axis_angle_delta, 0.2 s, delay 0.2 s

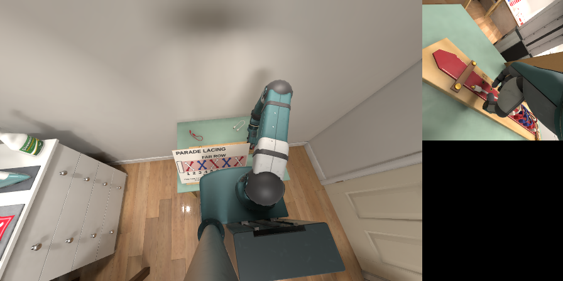R 413 -140 47, 2 18 -98, -99 13 0, 9, tips 17 30 106, 18 64 108, 6 44 74. Base. Head -6 63. Camera 3 168 965, 45 -4 -89, -10 -100 0

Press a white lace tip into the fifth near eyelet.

position: 0.0 -0.5 -0.3; rotation: -0.14 -0.12 -0.98 0.7; gripper: 0.9; thumb: 0.0 0.0 0.0; index: 0.0 0.0 -0.1; middle: 0.0 0.0 0.0
base: 0.0 0.0 0.0
